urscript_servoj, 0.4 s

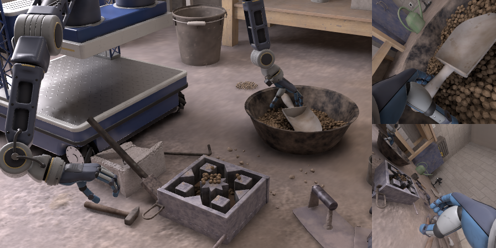R joints 56 99 -4 38 -109 -79 43, 648 -507 198, 36 31 -88, 67 58 47, 40, tips 12 13 104, 18 66 105, 3 66 105, -10 67 102. L joints 35 92 7 77 16 -24 -16, 683 405 71, -3 -5 -100, -79 -61 6, 81, tips 13 16 101, 17 -86 105, 4 -96 104, -10 -93 101. Torso joints 79. Camera 1356 -1100 830, -54 71 -45, 80 59 -4
servoj([0.9788, 1.7300, -0.0723, 0.6705, -1.8965, -1.3771, 0.7436]) # right
rq_move(129) # right
set_thumb([0.012, 0.013, 0.104]) # right
set_index([0.018, 0.066, 0.105]) # right
set_middle([0.003, 0.066, 0.105]) # right
set_ring([-0.010, 0.067, 0.102]) # right
servoj([0.6047, 1.6053, 0.1212, 1.3474, 0.2788, -0.4195, -0.2708]) # left
rq_move(0) # left
set_thumb([0.013, 0.016, 0.101]) # left
set_index([0.017, -0.086, 0.105]) # left
set_middle([0.004, -0.096, 0.104]) # left
set_ring([-0.010, -0.093, 0.101]) # left
set_torso([0.079])

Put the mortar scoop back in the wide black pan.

set_thumb([0.012, 0.014, 0.104]) # right
set_ring([-0.010, 0.066, 0.102]) # right
servoj([0.6237, 1.4056, 0.1371, 1.6077, 0.2535, -0.5288, -0.2438]) # left
set_thumb([0.013, 0.011, 0.103]) # left
set_index([0.018, -0.090, 0.104]) # left
set_middle([0.004, -0.090, 0.105]) # left
set_ring([-0.011, -0.091, 0.102]) # left
